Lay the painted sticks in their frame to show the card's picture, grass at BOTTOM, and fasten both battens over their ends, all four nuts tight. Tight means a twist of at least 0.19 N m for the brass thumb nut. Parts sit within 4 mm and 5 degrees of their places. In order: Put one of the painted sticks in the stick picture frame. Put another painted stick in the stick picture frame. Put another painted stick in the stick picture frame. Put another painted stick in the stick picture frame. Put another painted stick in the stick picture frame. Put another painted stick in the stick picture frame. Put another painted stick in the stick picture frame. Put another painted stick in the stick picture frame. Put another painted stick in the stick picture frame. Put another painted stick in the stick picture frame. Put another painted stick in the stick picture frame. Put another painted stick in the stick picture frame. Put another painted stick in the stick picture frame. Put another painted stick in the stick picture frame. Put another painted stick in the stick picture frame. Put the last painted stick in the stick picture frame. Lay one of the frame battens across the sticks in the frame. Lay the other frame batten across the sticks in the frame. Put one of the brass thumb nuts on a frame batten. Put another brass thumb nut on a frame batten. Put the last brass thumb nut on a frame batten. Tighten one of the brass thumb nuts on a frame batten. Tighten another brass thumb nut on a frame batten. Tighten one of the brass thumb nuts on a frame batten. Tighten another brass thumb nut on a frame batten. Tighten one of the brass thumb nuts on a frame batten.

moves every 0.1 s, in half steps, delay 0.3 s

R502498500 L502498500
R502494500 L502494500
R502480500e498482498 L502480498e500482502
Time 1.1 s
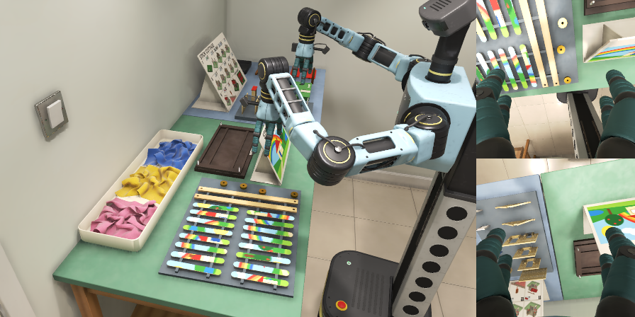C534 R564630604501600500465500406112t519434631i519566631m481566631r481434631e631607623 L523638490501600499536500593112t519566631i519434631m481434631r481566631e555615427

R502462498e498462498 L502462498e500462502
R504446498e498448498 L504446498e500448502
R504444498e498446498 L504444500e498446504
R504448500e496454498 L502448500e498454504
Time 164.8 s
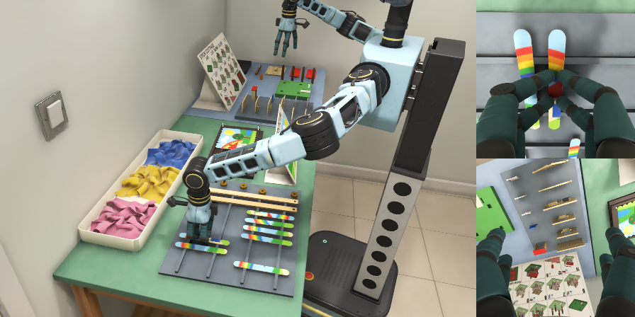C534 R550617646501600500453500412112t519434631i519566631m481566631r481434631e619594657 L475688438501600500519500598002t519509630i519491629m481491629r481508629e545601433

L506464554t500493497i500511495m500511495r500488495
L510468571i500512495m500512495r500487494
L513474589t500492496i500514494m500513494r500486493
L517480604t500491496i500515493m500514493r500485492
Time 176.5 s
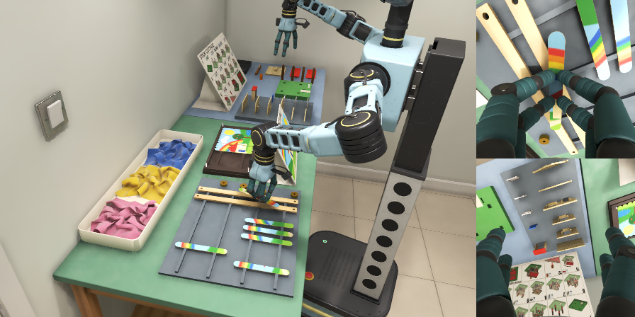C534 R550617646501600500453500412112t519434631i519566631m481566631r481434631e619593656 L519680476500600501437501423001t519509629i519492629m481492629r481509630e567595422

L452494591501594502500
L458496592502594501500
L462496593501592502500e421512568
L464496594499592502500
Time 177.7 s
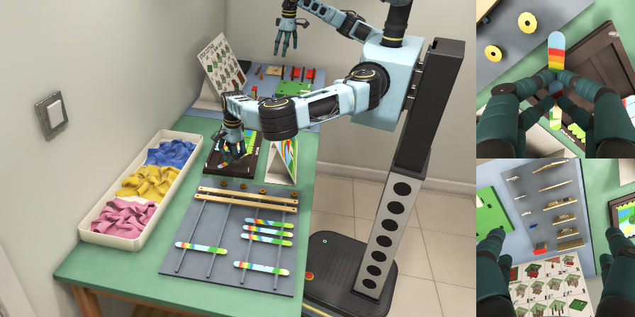C534 R550617646501600500453500412112t519434631i519566631m481566631r481434631e620593657 L495678525501600500437501578001t519509629i519492629m481492629r481509630e526603455

L484500558501578502500e484500560
L487500546502562501500e488502553
L490500537500544500500
L493500525499526502500
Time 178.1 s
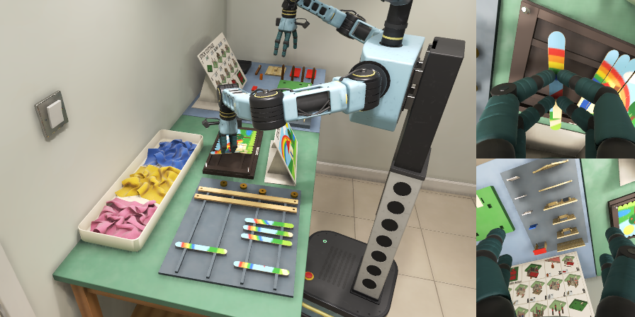C534 R551617646501600500453500412112t519434631i519566631m481566631r481434631e620593657 L491678539501600500489500599001t519509629i519492629m481492629r481509630e520604469

L497500512
hold
L501498498502500501500
hold
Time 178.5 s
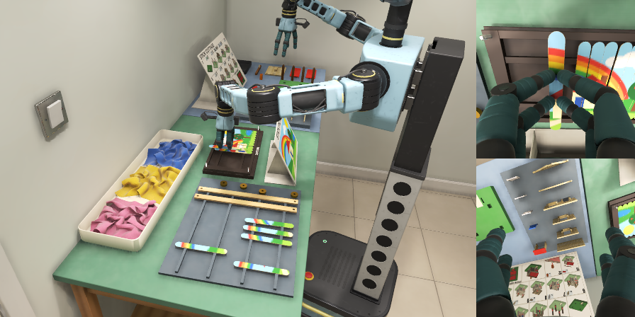C534 R551617646501600500453500412112t519434631i519566631m481566631r481434631e620593657 L489678546501600499516501599001t519509629i519492629m481492629r481509630e519604477

hold
L507508506508500508500
L513514514514498516500
L517522513519498520500
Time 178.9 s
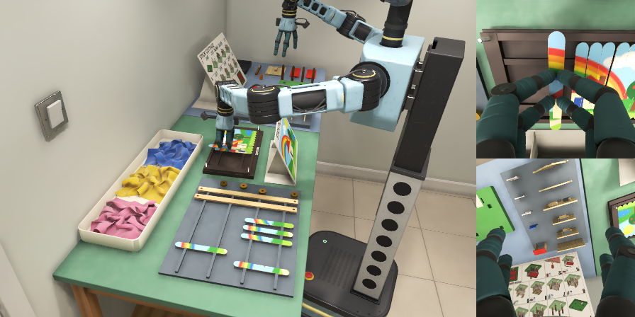C534 R551617646501600500453500412112t519434631i519566631m481566631r481434631e620593657 L489678546501600500516500599001t519509629i519492629m481492629r481509630e519604478

L519524507520498518500
L516522502513500512500
L513516499507500506500
L511510499
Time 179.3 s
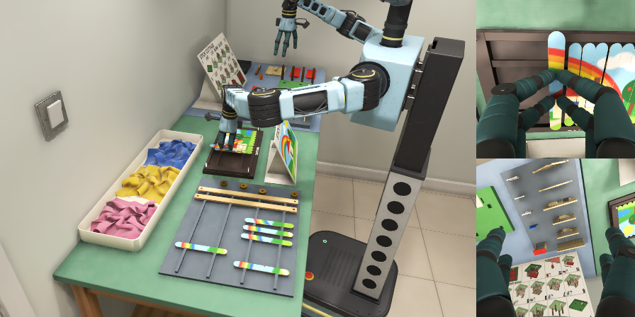C534 R551617646501600500453500412112t519434631i519566631m481566631r481434631e620593657 L490681549491599508516493599001t519509629i519492629m481492629r481509630e519605475

L509504496
L511500497502500501500
L509500496505500497500
L505504495508502492500
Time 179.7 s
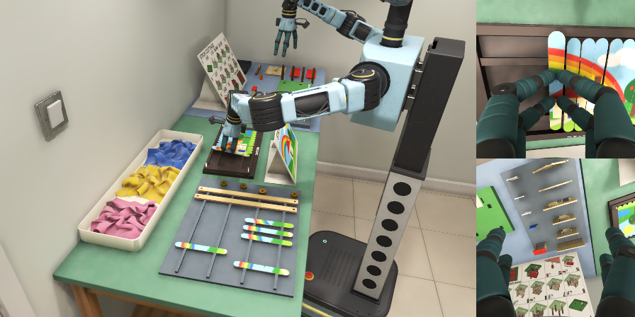C534 R551617646501600500453500412112t519434631i519566631m481566631r481434631e620593657 L492684549487598512516490598001t519509629i519492629m481492629r481509630e520606472

L501506496511502489500t500487494i500520489
Lt500491496i500514493m500514493r500485492
Lt500499499i500503498m500503498r500496498
Lt500505501i500494501m500494501r500505501
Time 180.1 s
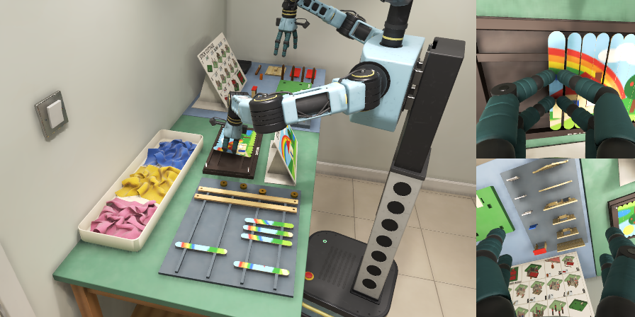C534 R551617646501600500453500412112t519434631i519566631m481566631r481434631e620593657 L493684549489598515516487598001t519509629i519492629m481492629r481509630e521607470

Lt500506502i500493502m500493502r500506502
Lt500506502i500492502m500492502r500507502
L501500498501500496500i500496501m500496501r500504501
L499506498508502488500t500501500
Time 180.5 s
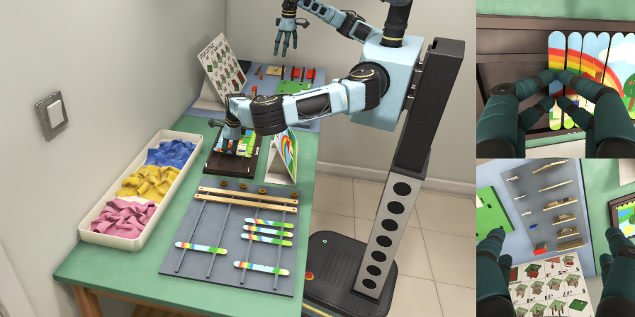C534 R551617646501600500453500412112t519434631i519566631m481566631r481434631e620593657 L493685548493598518516483597004t519511630i519491629m481490629r481510630e521607469

L496510499514504479500
L498510499515504481500
L499506504511502489500
L501502504
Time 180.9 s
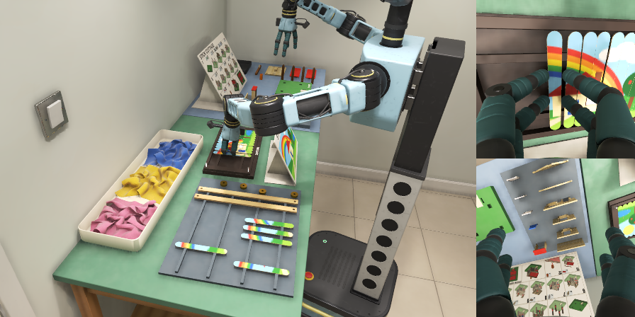C534 R551617646501600500453500412112t519434631i519566631m481566631r481434631e620593657 L493686548497598521516480597014t519515631i519485631m481485631r481515631e521608468

L502500507502500499500
L504498509
hold
L503498505
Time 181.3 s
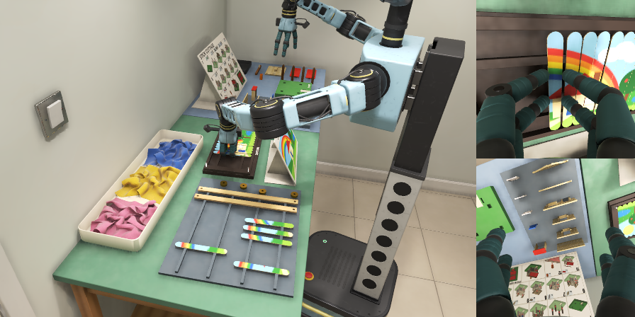C534 R550617646501600500453500412112t519434631i519566631m481566631r481434631e620593657 L493687549505596527515473595014t519515631i519485631m481485631r481515631e522610468

L502498501
L501492498
L502484494
L503476490
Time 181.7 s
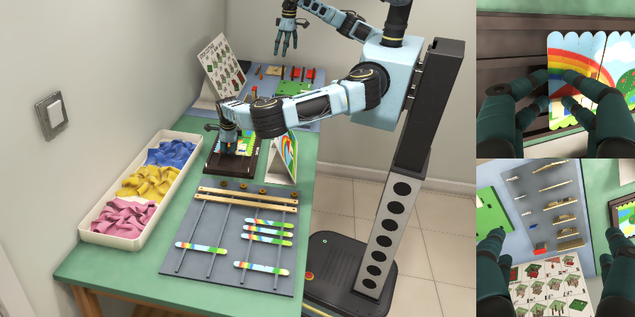C534 R551617646501600500453500412112t519434631i519566631m481566631r481434631e620593657 L493687550505596527515473595014t519515631i519485631m481485631r481515631e521610469

L503470482
L507468460
L512466435498500499500
L515472407
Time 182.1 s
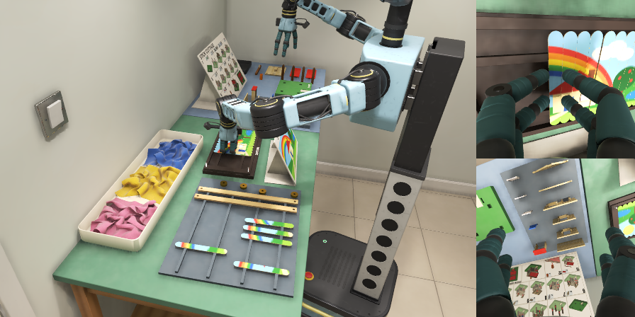C534 R551617646501600500453500412112t519434631i519566631m481566631r481434631e620593657 L493684549505596527515472595014t519515631i519485631m481485631r481515631e522609468

L516480382496500499500t500502500i500497500m500497500r500502500
L518488364492502500500
L521494356490502499500m500498500r500502500
L521498356490502499500
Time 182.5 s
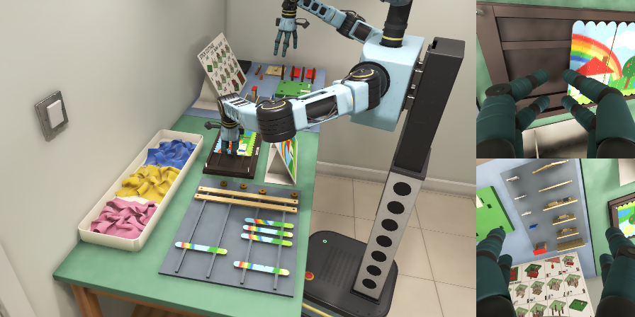C534 R551617646501600500453500412112t519434631i519566631m481566631r481434631e620593657 L494679540504596527515473595014t519515631i519485631m481485631r481515631e525606458

L521500356490502499500
L522498359489502501500
L524496359489502501500
L524496357489500501500
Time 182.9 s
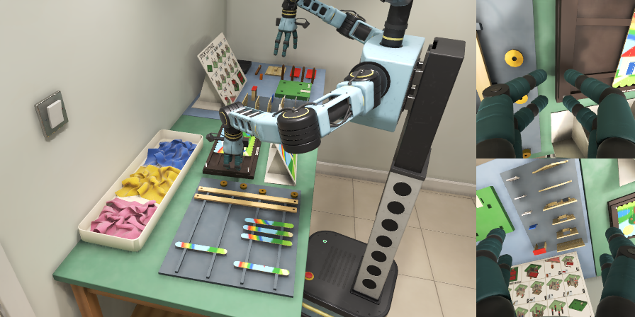C534 R551617646501600500453500412112t519434631i519566631m481566631r481434631e620593657 L498677511504597522516478596019t519517631i519482631m481483631r481517631e537602440

L523498355490500499500e584480452
L525500354490502499500e584484459
L525502355489502501500e581484468
L523502355489502501500e575484475
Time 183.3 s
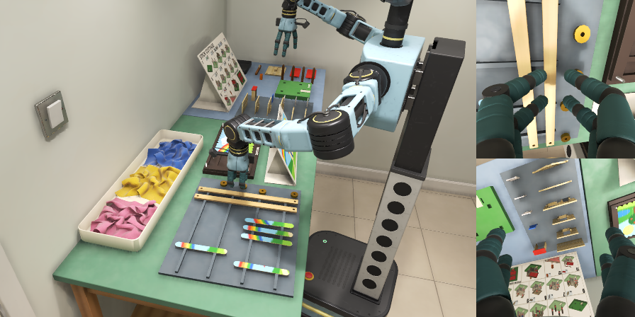C534 R551617646501600500453500412112t519434631i519566631m481566631r481434631e620593657 L502677486503599516517483597019t519517631i519482631m481483631r481517631e552597428

L523502355489500501500e565488482
L523500355489500501500
L524500357489500501500
L527502356489502501500
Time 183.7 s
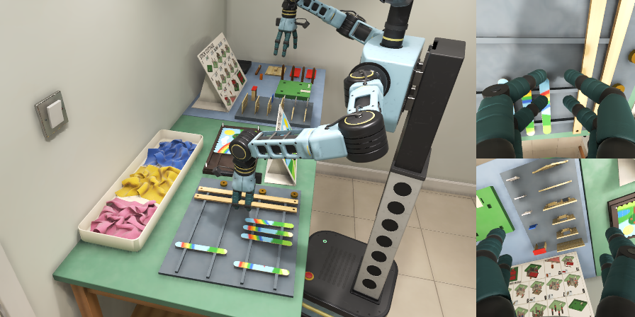C534 R551617646501600500453500412112t519434631i519566631m481566631r481434631e619594656 L506677459502599511518489598019t519517631i519482631m481483631r481517631e568594422

L526504360489502501500
L524504376489502501500e530498498
L517504399491500502500
L512502427492500500500
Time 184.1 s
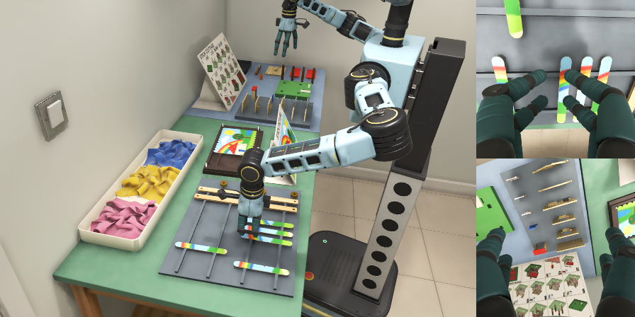C534 R550617646501600500453500412112t519434631i519566631m481566631r481434631e619593657 L510678433501600505518494598019t519517631i519482631m481483631r481517631e578592420

L507500450494500500500
L505500472
hold
hold
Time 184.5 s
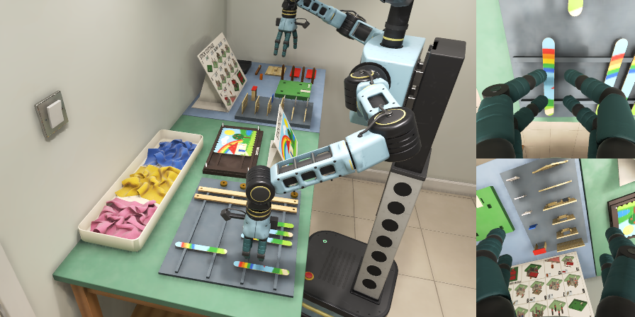C534 R550617646501600500453500412112t519434631i519566631m481566631r481434631e619593656 L513679415501600501519499598019t519517631i519482631m481483631r481517631e583591419

hold
hold
L508516502
L514532504500502500500
L514544504
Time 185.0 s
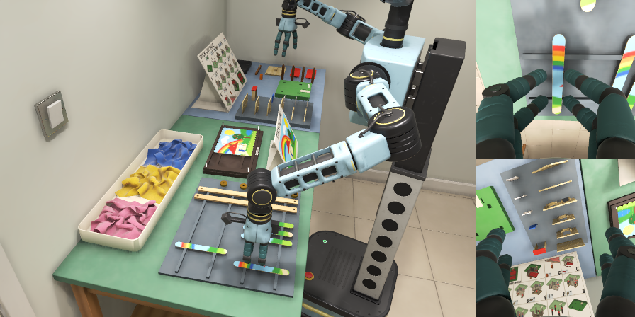C534 R550617646501600500453500412112t519434631i519566631m481566631r481434631e619593656 L513679413501600500519500598019t519517631i519482631m481483631r481517631e583591419

L510542503
L504534501
L502524501
L501514502
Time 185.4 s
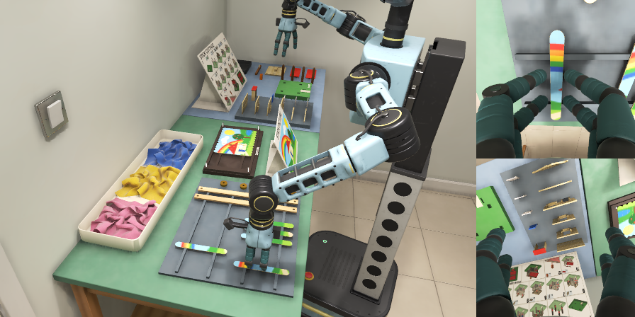C534 R550617646501600500453500412112t519434631i519566631m481566631r481434631e619593656 L515685413501600500520500598019t519517631i519482631m481483631r481517631e582592419

hold
hold
hold
Lt500495500i500504500m500504500r500495500
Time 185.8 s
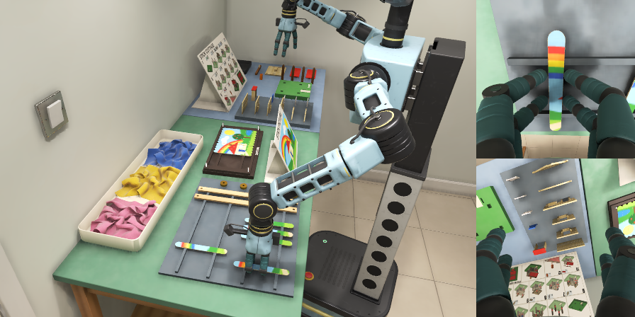C534 R550617646501600500453500412112t519434631i519566631m481566631r481434631e619593656 L515689414501600500520500598019t519517631i519482631m481483631r481517631e579593420

hold
Lt500495500m500504500r500495500
Lt500499500i500501500m500501500r500499500
Lt500495498i500508497m500508497r500491496
hold
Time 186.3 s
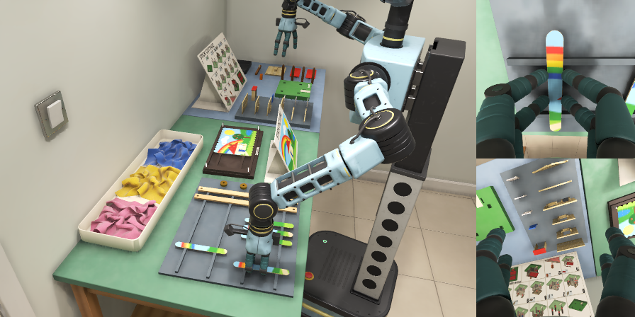C534 R550617646501600500453500412112t519434631i519566631m481566631r481434631e619593656 L515689414501600500520500598013t519514631i519484631m481485631r481514632e579593420

Lt500494498i500509497m500509497r500490497
L502500499i500506498r500494498
L502498499t500497499i500504499m500505499r500495499
L502492501t500497499i500505498m500506498r500494498e511504499
L501482502t500497499i500506498m500507497r500493497
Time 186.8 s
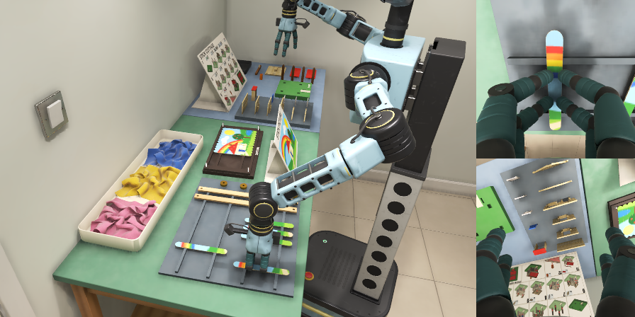C534 R551617646501600500453500412112t519434631i519566631m481566631r481434631e619593656 L515689414501600500520500598003t519509630i519490629m481490629r481508629e579593420

L500474506t500496498i500507497m500508496r500492496
L497468518t500495498i500509497m500509496r500490496
L495464532t500494497i500510496m500511495r500489495
L490464553i500511495m500512494r500488494
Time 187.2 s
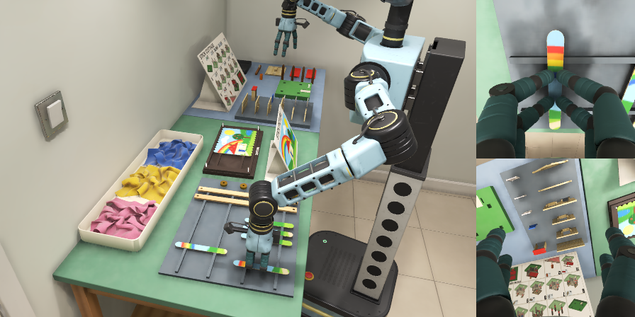C534 R550617646501600500453500412112t519434631i519566631m481566631r481434631e619593656 L515687414501600500520500598002t519508629i519491629m481491629r481508630e581593419

L484466572t500493496i500512494m500513493r500487493
L481474592t500492496i500513493m500514493r500486492
L480480613t500491496i500515493m500516492r500484492e472502503
L479486623t500490495i500516492m500517491r500483491e462510504
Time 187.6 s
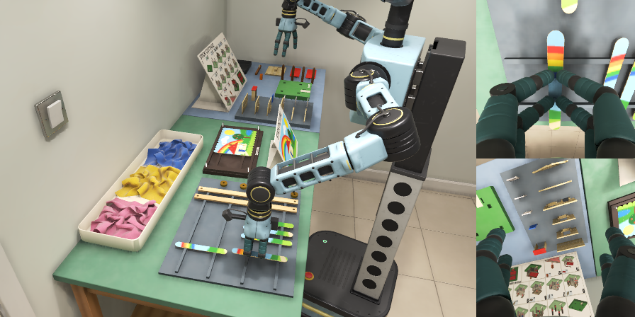C534 R550617646501600500453500412112t519434631i519566631m481566631r481434631e619593656 L513681420501600499520500598001t519508629i519491629m481491629r481508630e582591419

L477490629502498501500i500517491m500518491r500482490e453516506
L475492628t500489494i500518490m500519489r500481489
L475494628t500488494i500519489m500520489r500480488
L475496628
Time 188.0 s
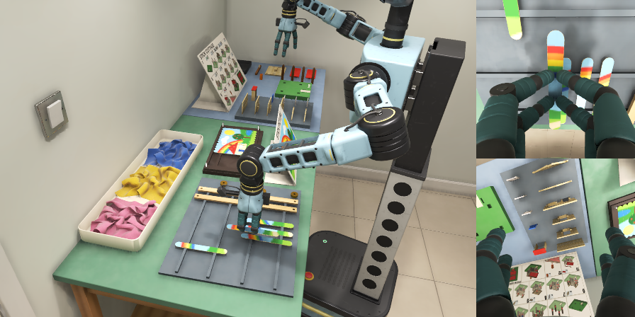C534 R550617646501600500453500412112t519434631i519566631m481566631r481434631e619594656 L509678441501600499520501598001t519508629i519491629m481491629r481508630e577591420

L477498629500498500500t500487494i500521489m500521488r500478488
L477498630
L475498628
L475498628
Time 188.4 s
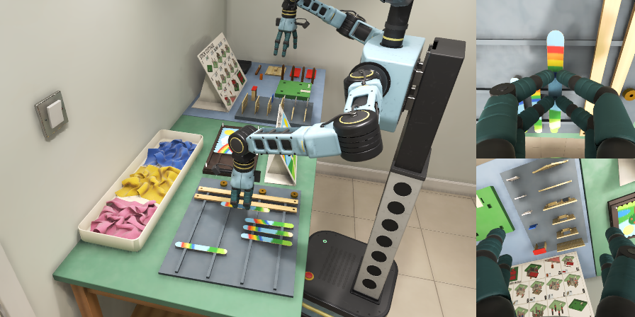C534 R550617646501600500453500412112t519434631i519566631m481566631r481434631e619593656 L504677464501600499519500598001t519508629i519491629m481491629r481508629e565594422

L475500628
L477500629t500488494i500519489m500520489r500480488
L477500629502498501500e418520581
L478498627e424518587
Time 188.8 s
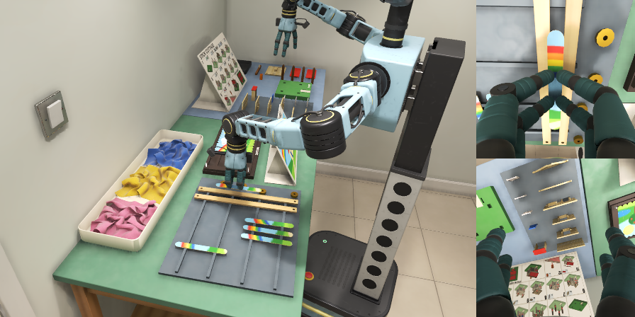C534 R550617646501600500453500412112t519434631i519566631m481566631r481434631e619593656 L499677487501600499518501598001t519508629i519491629m481491629r481508630e549599430

L476498626501498502500t500489494i500518490m500519490r500481489e431516593
L477498622e438512599
L481498615e448512598
L484500603
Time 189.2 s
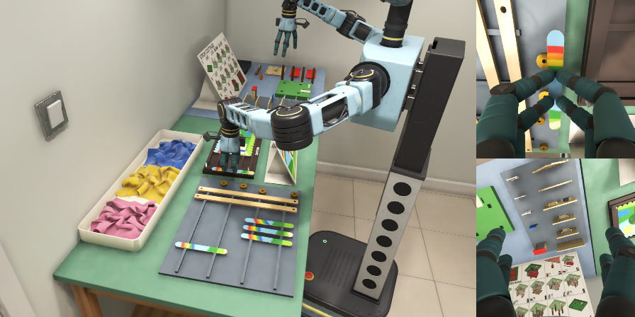C534 R550617646501600500453500412112t519434631i519566631m481566631r481434631e620593657 L494677511502600499517501599001t519508629i519491629m481491629r481508630e533603445

L485502591
L486504573t500488494i500519489m500520489r500480488
L489502555501498502500
L492502535
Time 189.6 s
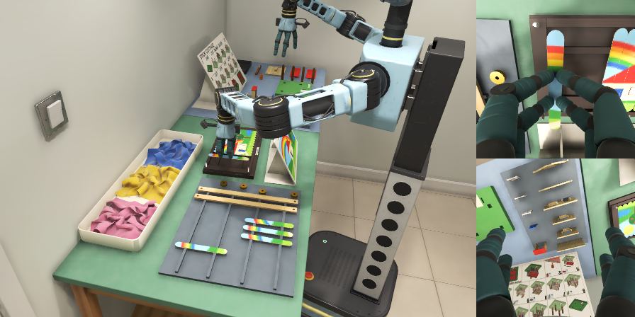C534 R550617646501600500453500412112t519434631i519566631m481566631r481434631e620593657 L490677531501600499517501599001t519508629i519491629m481491630r481508630e523605462

L497500518
hold
hold
hold
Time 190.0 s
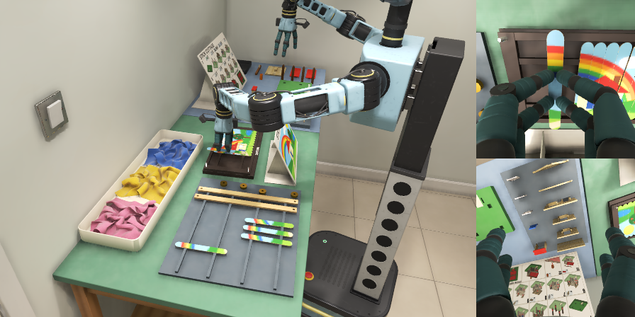C534 R551617646501600500453500412112t519434631i519566631m481566631r481434631e620593657 L488678541501600499516501599001t519508629i519491629m481491630r481508630e520607473

hold
hold
L501500496
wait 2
L501498498
hold
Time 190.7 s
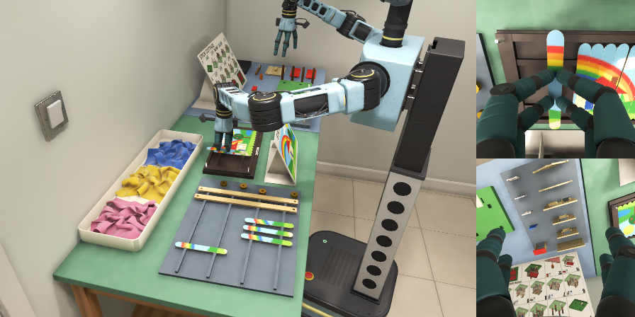C534 R551617646501600500453500412112t519434631i519566631m481566631r481434631e620593657 L488678542500600500516500599001t519508629i519491629m481491630r481508630e520607473

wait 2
Le496486507
Le496476507
Le492466512
hold
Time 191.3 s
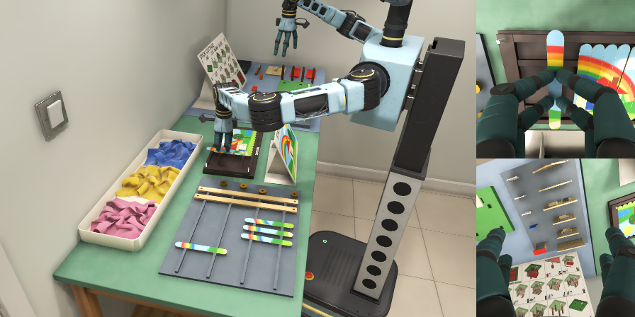C534 R551617646501600500453500412112t519434631i519566631m481566631r481434631e620593657 L487678541500600500516500599001t519508629i519491629m481491630r481508630e520607473

hold
hold
hold
L512508509508500508500
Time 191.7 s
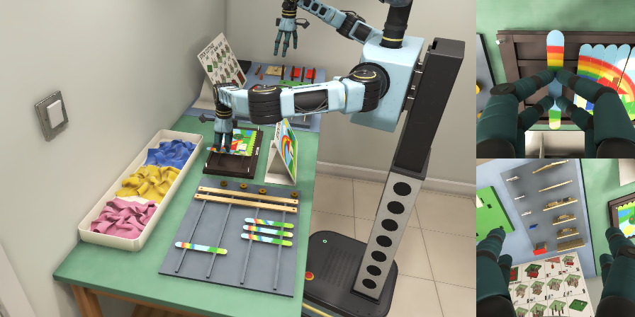C534 R551617646501600500453500412112t519434631i519566631m481566631r481434631e619594656 L487678541500600500516500599001t519508629i519491629m481491630r481508630e519602474

L519516520514500516500
L524522519519500520500
L524524511520500518500
L518520503513500512500
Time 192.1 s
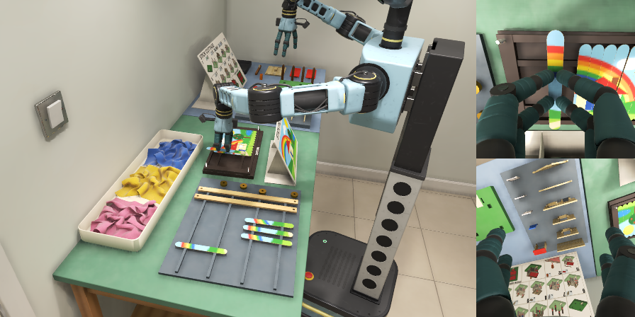C534 R551617646501600500453500412112t519434631i519566631m481566631r481434631e619594656 L488679542499600501516499599001t519508629i519491629m481491630r481508630e519602474

L515516500
L511508499
L511504497502500501500
L511500497502500499500
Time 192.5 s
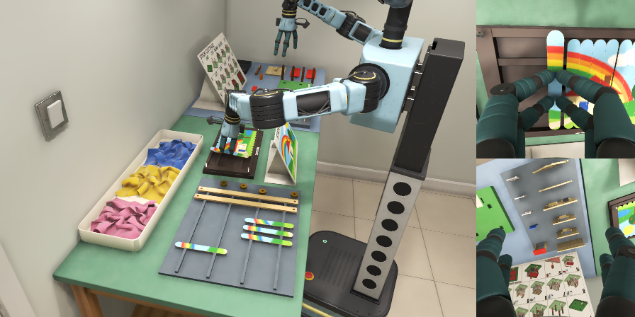C534 R551617646501600500453500412112t519434631i519566631m481566631r481434631e619594656 L491683545488599511516491598001t519508629i519491629m481491630r481508630e520604469

L511502497505500497500
L507504498508500492500
L503506497511502489500i500520489
Lt500492496i500514492m500515492r500486492
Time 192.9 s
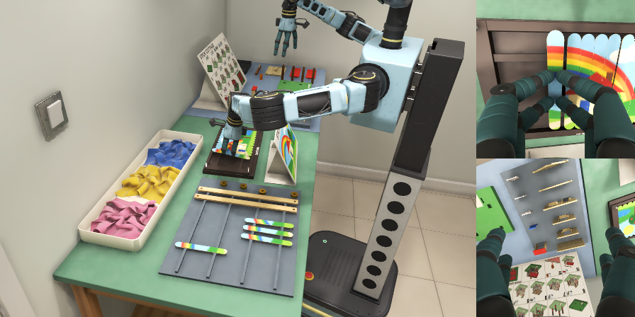C534 R550617646501600500453500412112t519434631i519566631m481566631r481434631e619594656 L493684545487598513516490598001t519508629i519491629m481491630r481508630e521604468

Lt500501500i500503498m500504498r500497498
L502500499501500498500t500506502i500495501m500495501r500506501
Lt500507502i500494502m500494502r500507502
Lt500507502i500493503m500492502r500508502
